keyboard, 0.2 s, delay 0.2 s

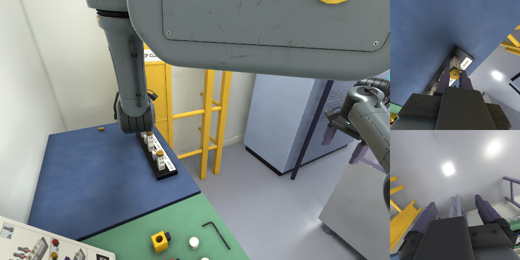R 498 360 517, 0 100 0, 27 0 -96, 94. L -246 422 825, 0 100 0, 61 0 79, 26. Base. Camera 538, 2 50 87, 100 -3 0

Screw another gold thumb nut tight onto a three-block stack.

L> e24 x26
